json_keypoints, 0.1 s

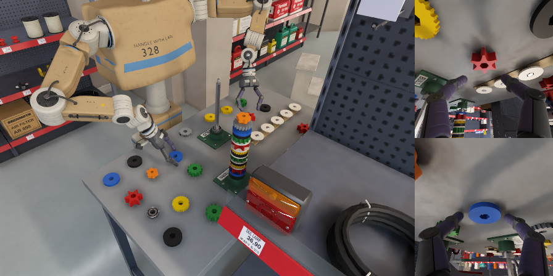R 361 -189 16, 28 41 -87, -82 57 0, 73, tips 0 -45 146, 0 45 146. L 409 236 64, 39 -30 -87, 61 79 0, 60, tips 0 39 146, 0 -38 147. Base. Camera 987 -646 754, -53 55 -65, 71 70 1
{"right": {"points": [327.3, -237.8, 120.6, 399.7, -215.7, 16.4, 323.2, -162.2, 16.4], "thumb": [0.0, -45.4, 146.3], "index": [0.0, 44.6, 146.5]}, "left": {"points": [361.8, 272.5, 167.8, 433.5, 267.8, 63.6, 384.4, 204.2, 63.7], "thumb": [0.0, 38.9, 146.3], "index": [0.0, -38.1, 147.0]}, "base": [0.0, 0.0, 0.000]}

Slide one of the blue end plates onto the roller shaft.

{"right": {"points": [326.5, -237.6, 117.3, 399.4, -215.8, 13.2, 322.4, -161.7, 13.2], "thumb": [0.0, -45.1, 146.1], "index": [0.0, 44.8, 146.3]}, "left": {"points": [361.9, 272.5, 167.7, 433.7, 267.8, 63.6, 384.5, 204.1, 63.6], "thumb": [0.0, 39.1, 146.4], "index": [0.0, -38.4, 147.1]}}
